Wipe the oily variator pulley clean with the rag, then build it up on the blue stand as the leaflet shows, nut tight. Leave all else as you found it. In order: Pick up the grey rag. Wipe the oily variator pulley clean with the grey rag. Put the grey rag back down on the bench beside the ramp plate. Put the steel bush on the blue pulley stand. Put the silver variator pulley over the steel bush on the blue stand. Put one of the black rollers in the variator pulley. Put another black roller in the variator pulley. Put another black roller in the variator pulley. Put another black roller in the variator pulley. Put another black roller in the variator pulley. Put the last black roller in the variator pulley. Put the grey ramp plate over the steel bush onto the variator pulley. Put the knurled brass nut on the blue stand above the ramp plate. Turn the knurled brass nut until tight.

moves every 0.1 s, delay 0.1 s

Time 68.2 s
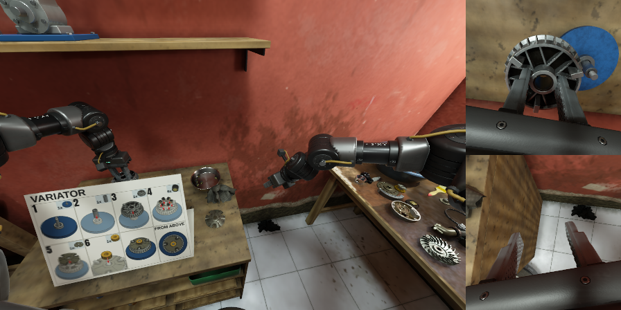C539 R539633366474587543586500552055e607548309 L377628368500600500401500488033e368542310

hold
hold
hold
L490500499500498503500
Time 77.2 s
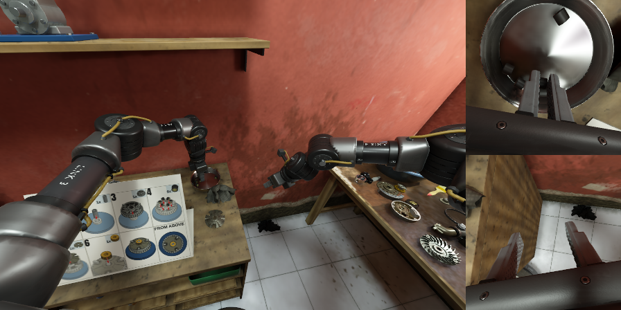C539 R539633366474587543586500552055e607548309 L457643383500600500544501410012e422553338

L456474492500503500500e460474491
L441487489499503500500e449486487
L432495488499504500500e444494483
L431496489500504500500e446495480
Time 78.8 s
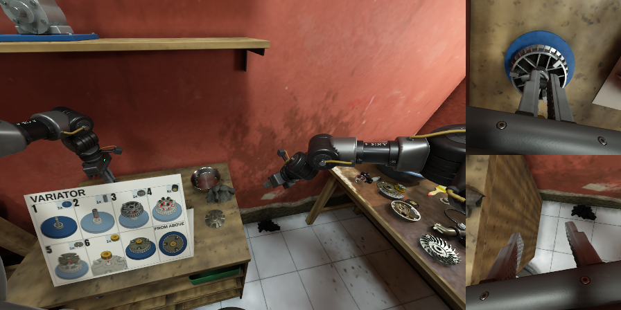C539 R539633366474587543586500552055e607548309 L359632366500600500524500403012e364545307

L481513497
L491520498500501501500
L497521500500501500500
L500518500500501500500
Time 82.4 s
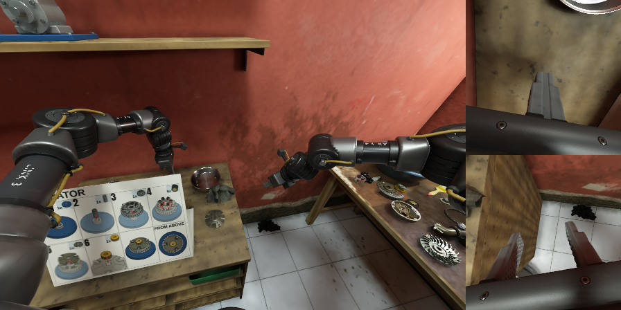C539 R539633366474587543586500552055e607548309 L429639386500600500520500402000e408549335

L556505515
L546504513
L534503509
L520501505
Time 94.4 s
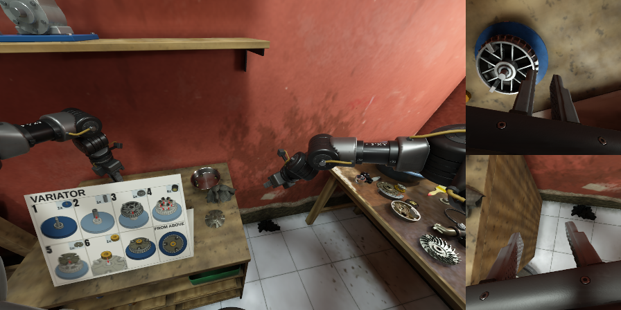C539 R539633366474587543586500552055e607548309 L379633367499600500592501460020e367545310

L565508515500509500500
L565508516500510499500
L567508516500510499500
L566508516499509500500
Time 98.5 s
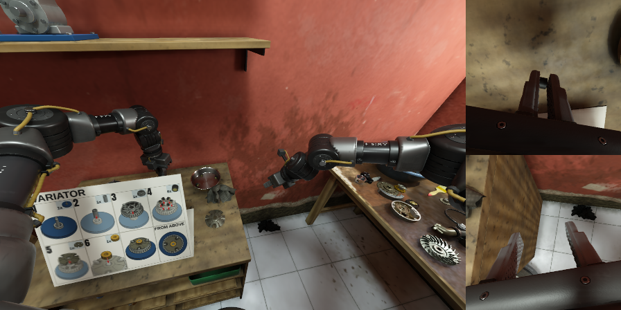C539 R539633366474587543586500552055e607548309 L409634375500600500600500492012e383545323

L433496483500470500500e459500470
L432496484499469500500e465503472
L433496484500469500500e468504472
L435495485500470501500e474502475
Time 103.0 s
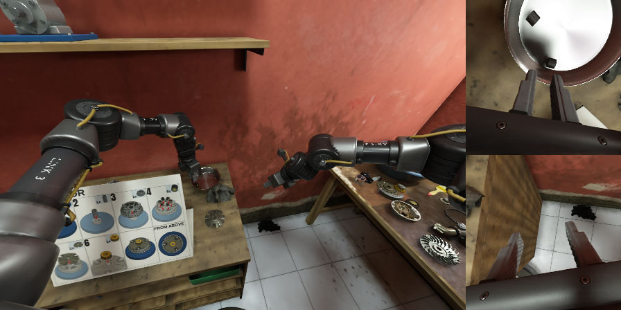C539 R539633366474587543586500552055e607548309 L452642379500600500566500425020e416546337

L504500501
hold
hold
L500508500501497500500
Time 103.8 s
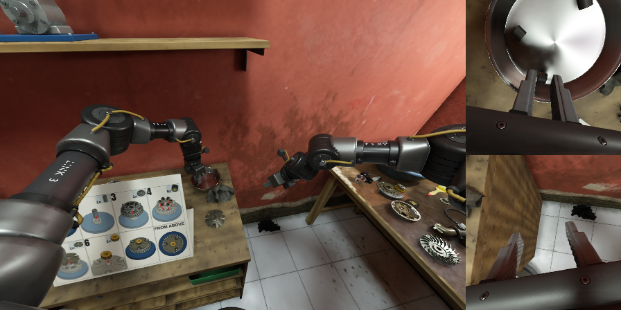C539 R539633366474587543586500552055e607548309 L454648380500600500567500426020e419551337

L500505499500499500481
L500501500
hold
hold
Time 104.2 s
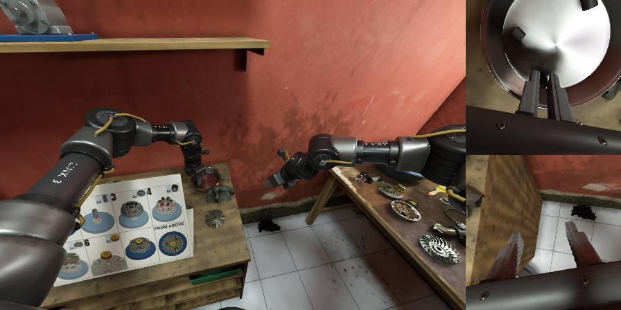C539 R539633366474587543586500552055e607548309 L454649380500600500567500426012e419552337

L500498500
L500491500
L498481499500501500500
L491471498500504500500e488476496
L480467497500509500500
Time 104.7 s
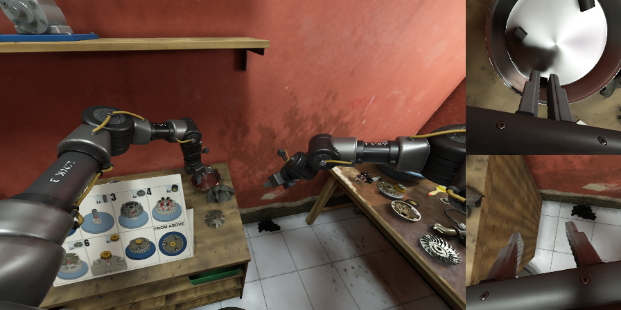C539 R539633366474587543586500552055e607548309 L453645380500600500567500425011e417547337

L461474496500517500500
L444486494499524500500
L435494492499527500500e451493483
L434496492500528500500e452496481
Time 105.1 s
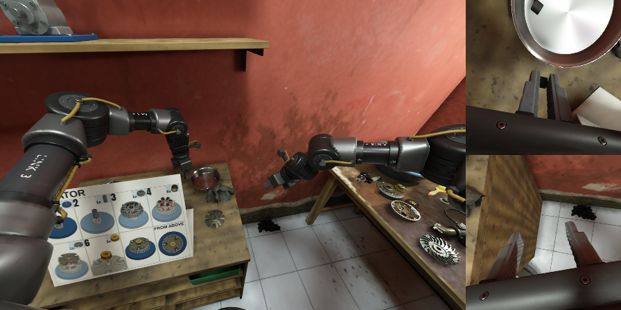C539 R539633366474587543586500552055e607548309 L437636378500600500546500411011e401540332

L434496493500528500500e453502479
L435495493500529500500
L435496492500529501500e461503478
L434496492500529501500e464501477
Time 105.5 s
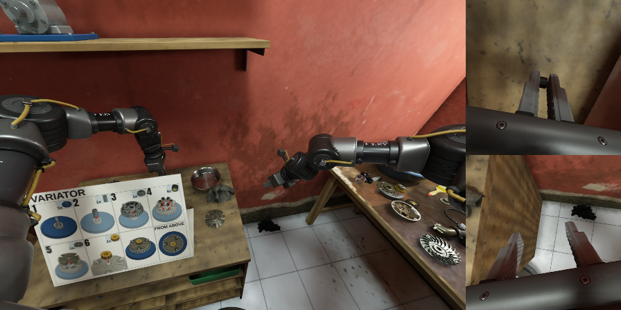C539 R539633366474587543586500552055e607548309 L411634375501600500508500400011e384540323

L433496493500529501500
L434496493500529500500e473503480
L435496493500529500500
L435496493500528500500
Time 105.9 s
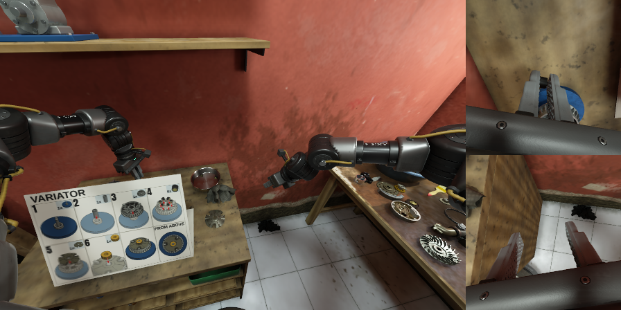C539 R539633366474587543586500552055e607548309 L384633372501600500469500405011e372542315

L438495493501527501500e485503487
L444497493501525501500e489505491
L457502494500520501500e493509495
L471507497500515501500e498510500
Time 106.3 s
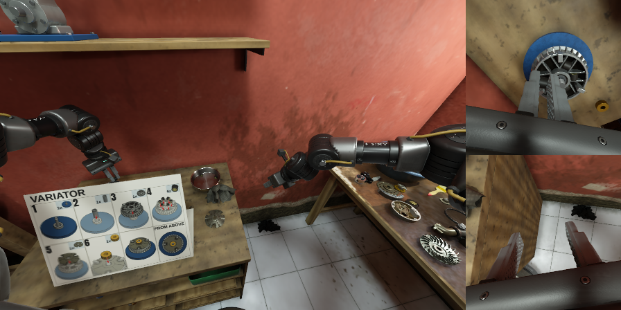C539 R539633366474587543586500552055e607548309 L359632369501600500435500424011e368544311

L485514499500509501500
L493519500500506500500
L498519500500504500500
L500517499500503500500e499514501
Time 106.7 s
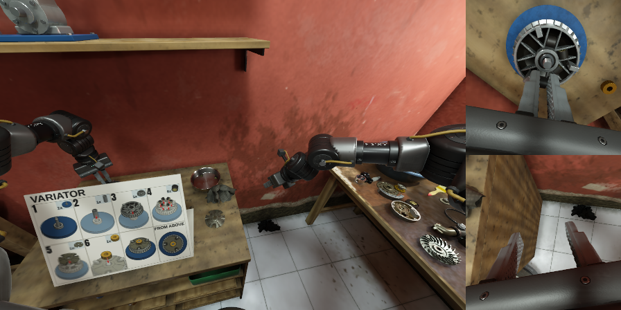C539 R539633366474587543586500552055e607548309 L354637369500600500428500430011e368548312

hold
L500504499
hold
hold
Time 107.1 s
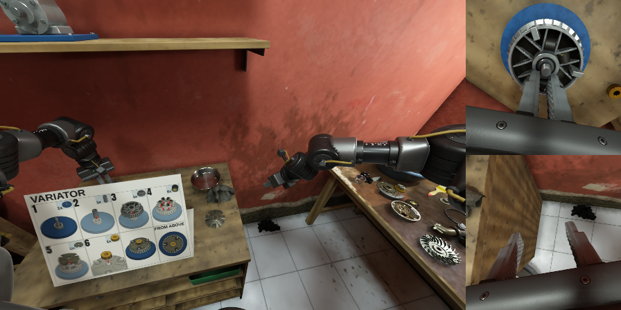C539 R539633366474587543586500552055e607548309 L354641369500600500427500432011e368551312

hold
L501499501
hold
hold
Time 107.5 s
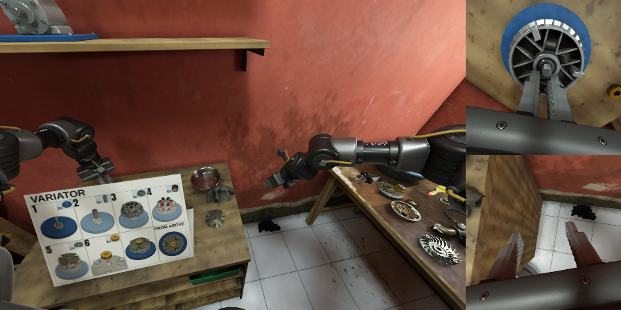C539 R539633366474587543586500552055e607548309 L355641369500600500427500432011e368551312

L500500500
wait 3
L500500499
hold
hold
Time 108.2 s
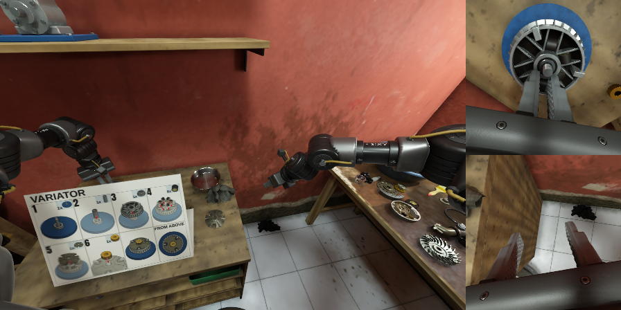C539 R539633366474587543586500552055e607548309 L355641369500600500427500432011e368551312

L500500500
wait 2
L500500500500500500515
L500500500500500500504
L500499500
L500496500
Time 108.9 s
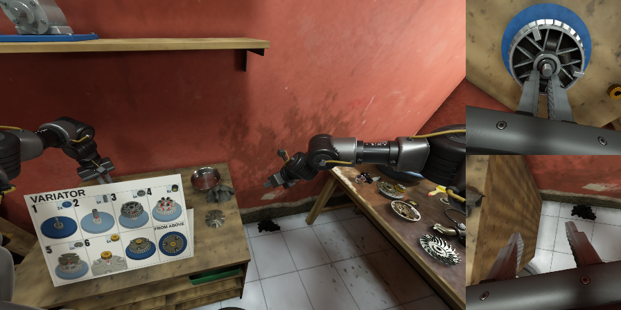C539 R539633366474587543586500552055e607548309 L355641369500600500427500432016e368551312

L500490500
L500484499
L509481502500498500504
L526483506500493500500
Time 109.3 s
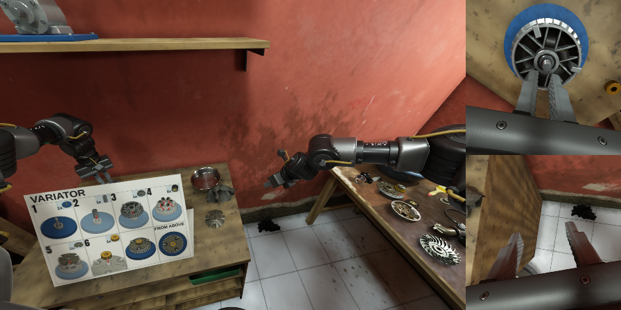C539 R539633366474587543586500552055e607548309 L355636369500600500428500431015e368548311

L544489511500488500500
L556498514500485500500
L561504515500484500500
L564506516500483500500
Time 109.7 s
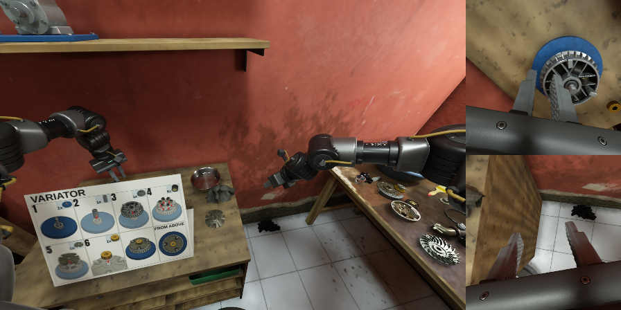C539 R539633366474587543586500552055e607548309 L376634374500600500442500419019e372547316

L563506516500483500500
L563506516500482500500e534499524
L563506515500482499500e536497523
L563505515500483499500
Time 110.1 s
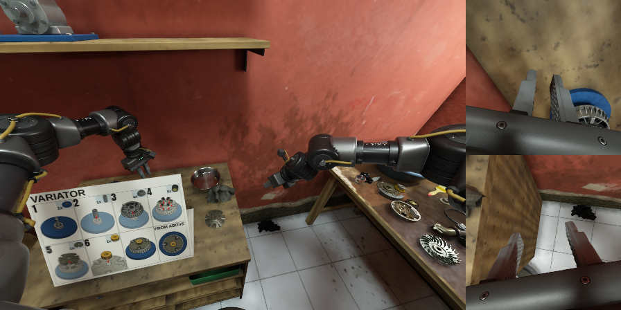C539 R539633366474587543586500552055e607548309 L401636381500600500463500407019e385548325

L563506515500483500500
L563506516500483500500
L562507516500483500500e549504520
L563506516500483499500e554504518
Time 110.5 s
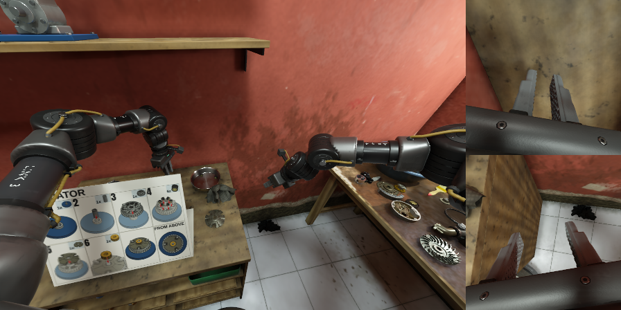C539 R539633366474587543586500552055e607548309 L426639387500600500486500401019e403550333

L562505515500483500500
L560505514500483500500
L552505513501486500500
L541504510501489500500
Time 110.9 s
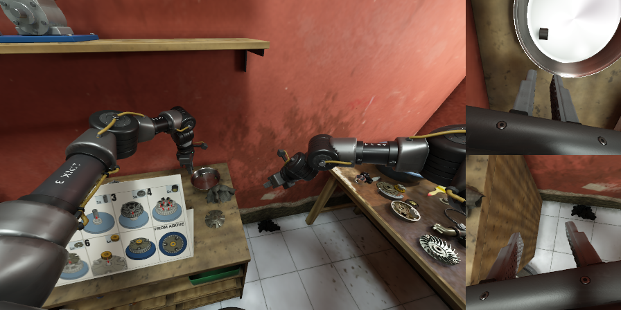C539 R539633366474587543586500552055e607548309 L449642392500600500509500400019e427555338

L528503507501492500500
L516502504500495500500
L507501502
hold
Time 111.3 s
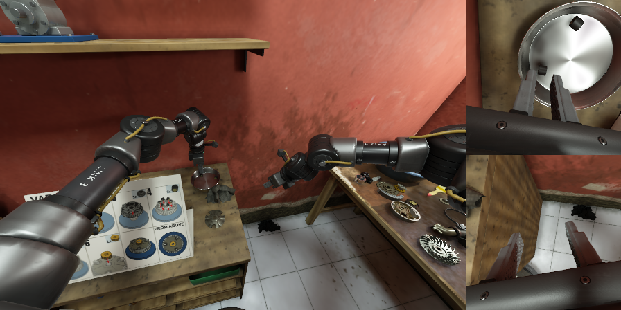C539 R539633366474587543586500552055e607548309 L457642395500600500517500401019e438558339

hold
L500499500
hold
hold
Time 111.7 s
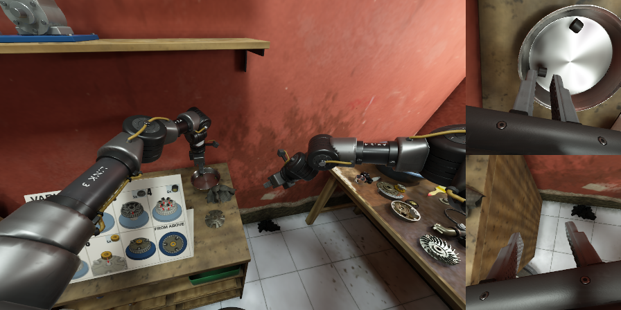C539 R539633366474587543586500552055e607548309 L457642395500600500517500401019e438558339

hold
L500508500500499500500
L500516500500498500500
L501520499500498500500
L501516500
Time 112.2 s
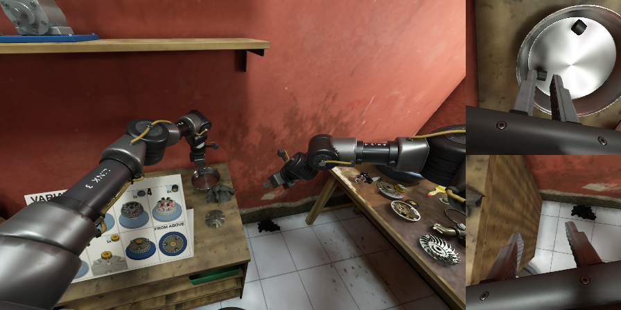C539 R539633366474587543586500552055e607548309 L458647395500600500519500402019e440561338

L500510500
L499505500500500500481
hold
hold
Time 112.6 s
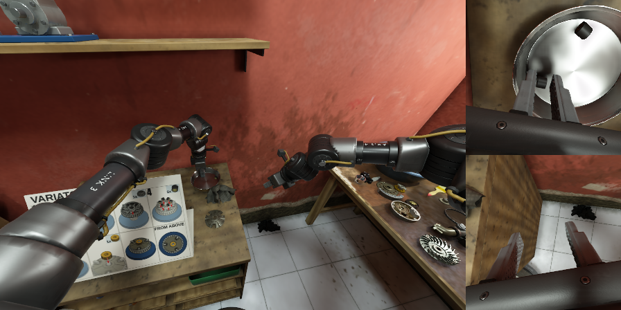C539 R539633366474587543586500552055e607548309 L458650395500600500519500402012e441563338

hold
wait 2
L500498500
L500490500
L499480499500501500500
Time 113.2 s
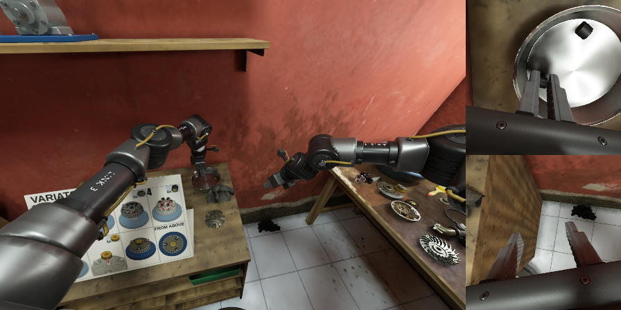C539 R539633366474587543586500552055e607548309 L458649395500600500519500402012e440562338

L492469497500506499500
L482463495499513499500e468464501
L464466491498525498500e453462498
L449474486497535497500e446466493
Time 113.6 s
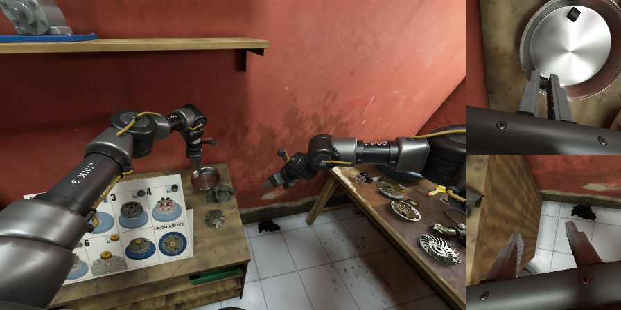C539 R539633366474587543586500552055e607548309 L451635393501600499501499400011e428549338

L442481481497541496500
L443484477497543497500
L447484471499544498500
L452485465500545499500
